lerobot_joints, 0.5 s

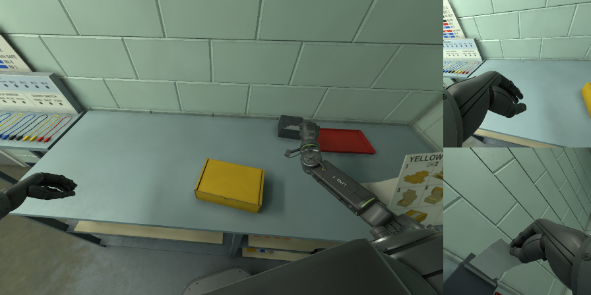R joints -2 50 -12 90 -66 -40 116, 560 -504 976, 77 -40 -50, 45 -23 86, 0, tips 13 35 103, 20 41 105, 5 42 104, -8 36 48, -18 35 43. L joints 62 99 -78 127 81 -27 53, 431 312 1058, 9 -56 -82, -99 -17 0, 9, tips 13 -29 105, 17 -50 105, 4 -50 105, -11 -50 102, -23 -52 92. Torso joints 797. Base. Head -15 49. Camera 127 -21 1464, 63 -17 -75, -27 -96 0
{"right_j1.pos": -1.7, "right_j2.pos": 50.0, "right_j3.pos": -12.1, "right_j4.pos": 90.4, "right_j5.pos": -65.6, "right_j6.pos": -39.6, "right_j7.pos": 116.0, "right_grip.pos": 0, "right_thumb_x.pos": 13.1, "right_thumb_y.pos": 34.8, "right_thumb_z.pos": 103.3, "right_index_x.pos": 20.0, "right_index_y.pos": 41.4, "right_index_z.pos": 105.3, "right_middle_x.pos": 5.0, "right_middle_y.pos": 41.8, "right_middle_z.pos": 104.5, "right_ring_x.pos": -8.1, "right_ring_y.pos": 36.2, "right_ring_z.pos": 47.6, "right_little_x.pos": -18.3, "right_little_y.pos": 35.0, "right_little_z.pos": 42.7, "left_j1.pos": 62.3, "left_j2.pos": 98.8, "left_j3.pos": -77.5, "left_j4.pos": 127.0, "left_j5.pos": 81.0, "left_j6.pos": -26.6, "left_j7.pos": 53.3, "left_grip.pos": 11, "left_thumb_x.pos": 13.0, "left_thumb_y.pos": -28.5, "left_thumb_z.pos": 104.7, "left_index_x.pos": 17.4, "left_index_y.pos": -49.8, "left_index_z.pos": 105.1, "left_middle_x.pos": 3.6, "left_middle_y.pos": -49.9, "left_middle_z.pos": 105.4, "left_ring_x.pos": -10.5, "left_ring_y.pos": -50.5, "left_ring_z.pos": 102.0, "left_little_x.pos": -23.1, "left_little_y.pos": -52.0, "left_little_z.pos": 91.7, "t1.pos": 797.0, "forward.pos": 0.0, "left.pos": 0.0, "turn_left.pos": 0.0, "pan.pos": -15.4, "tilt.pos": 48.9}

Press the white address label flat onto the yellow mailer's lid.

{"right_j1.pos": -4.4, "right_j2.pos": 49.9, "right_j3.pos": -12.4, "right_j4.pos": 97.5, "right_j5.pos": -63.3, "right_j6.pos": -41.6, "right_j7.pos": 111.5, "right_grip.pos": 0, "right_thumb_x.pos": 17.6, "right_thumb_y.pos": 66.0, "right_thumb_z.pos": 83.9, "right_index_x.pos": 13.8, "right_index_y.pos": 22.4, "right_index_z.pos": 95.3, "right_middle_x.pos": 3.5, "right_middle_y.pos": 26.8, "right_middle_z.pos": 94.5, "right_ring_x.pos": -8.2, "right_ring_y.pos": 36.3, "right_ring_z.pos": 47.5, "right_little_x.pos": -18.1, "right_little_y.pos": 35.1, "right_little_z.pos": 42.6, "left_j1.pos": 62.3, "left_j2.pos": 98.8, "left_j3.pos": -77.6, "left_j4.pos": 127.0, "left_j5.pos": 81.1, "left_j6.pos": -26.6, "left_j7.pos": 53.2, "left_grip.pos": 11, "left_thumb_x.pos": 13.1, "left_thumb_y.pos": -28.2, "left_thumb_z.pos": 104.7, "left_index_x.pos": 17.4, "left_index_y.pos": -49.7, "left_index_z.pos": 105.4, "left_middle_x.pos": 3.6, "left_middle_y.pos": -50.0, "left_middle_z.pos": 105.6, "left_ring_x.pos": -10.5, "left_ring_y.pos": -50.9, "left_ring_z.pos": 102.0, "left_little_x.pos": -22.8, "left_little_y.pos": -52.1, "left_little_z.pos": 91.7, "t1.pos": 796.9, "forward.pos": 0.0, "left.pos": 0.0, "turn_left.pos": 0.0, "pan.pos": -15.3, "tilt.pos": 48.9}
